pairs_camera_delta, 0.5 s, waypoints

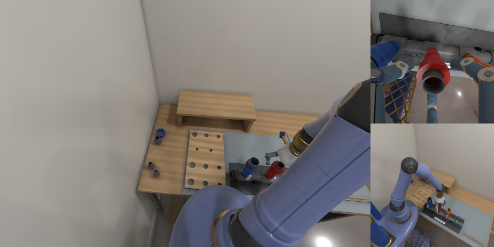R 400 186 691, 1 61 79, 89 35 -28, 64, tips 0 -40 147, 35 20 147, -35 20 146. Base. Camera 843, 0 -62 -79

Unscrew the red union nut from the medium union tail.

position x=+0 y=+0 z=+0 rotation rx=+0.6 ry=+39.2 rz=+50.6 grip=+1 thumb thumb_x=+0 thumb_y=+0 thumb_z=+0 index index_x=+1 index_y=+0 index_z=+0 middle middle_x=+0 middle_y=+0 middle_z=+0 | base forward=+0 left=+0 turn_left=+0.0
